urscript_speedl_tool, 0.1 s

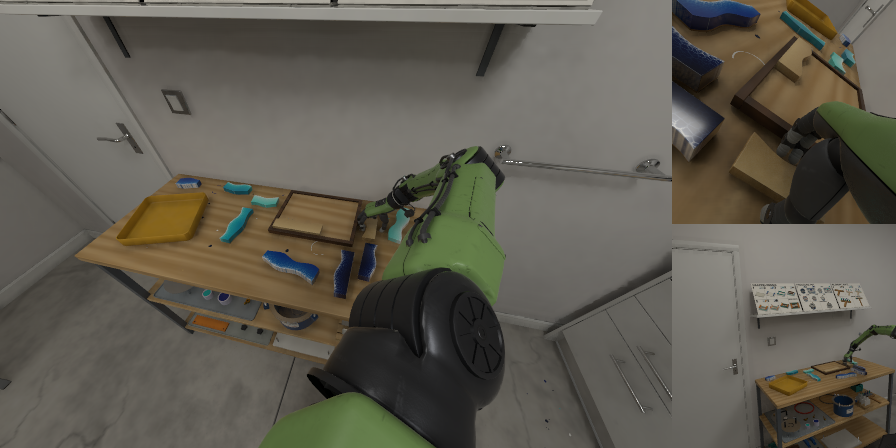R 140 627 586, 0 100 0, -98 0 22, 54, tips 15 12 124, 24 81 125, 6 81 125, -10 40 66. Base. Head -57 46. Camera 1489, 0 72 70, 100 0 0

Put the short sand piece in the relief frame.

speedl(in_tool([0.008, -0.004, -0.008, 0.00, 0.00, 0.00]), a=5)
rq_move(112)
set_thumb([0.000, 0.000, 0.000])
set_index([0.000, 0.000, 0.000])
set_middle([0.000, 0.000, 0.000])
set_ring([0.000, 0.000, 0.000])
set_base([0.000, 0.000, 0.00])
set_head([0.00, 0.00])
